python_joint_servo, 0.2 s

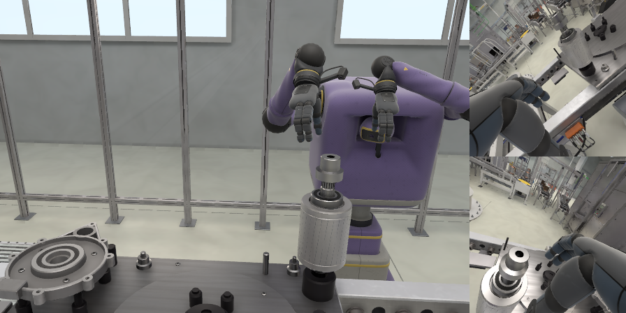R joints 90 27 -32 70 33 -100 43, 659 -316 1283, 18 16 -97, 89 -44 9, 80, tips 17 -8 105, 26 88 107, 7 88 107. L joints 103 -5 -68 98 62 -115 91, 406 -83 1218, 0 0 -100, -100 0 0, 83, tips 17 11 104, 26 -92 107, 7 -92 107. Torso joints 383. Camera 1540 -441 1532, -94 -6 -34, -6 100 1
right.servo_j([1.568, 0.468, -0.563, 1.219, 0.571, -1.739, 0.748])
right.gripper.move(0.080)
right.move_thumb(0.017, -0.008, 0.105)
right.move_index(0.026, 0.088, 0.107)
right.move_middle(0.007, 0.088, 0.107)
left.servo_j([1.800, -0.085, -1.184, 1.707, 1.090, -2.015, 1.583])
left.gripper.move(0.083)
left.move_thumb(0.017, 0.011, 0.104)
left.move_index(0.026, -0.092, 0.107)
left.move_middle(0.007, -0.092, 0.107)
torso.move(0.383)

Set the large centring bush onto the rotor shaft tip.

right.servo_j([1.512, 0.556, -0.508, 1.395, 0.621, -1.841, 0.767])
right.gripper.move(0.079)
right.move_thumb(0.017, -0.008, 0.106)
right.move_middle(0.007, 0.087, 0.107)
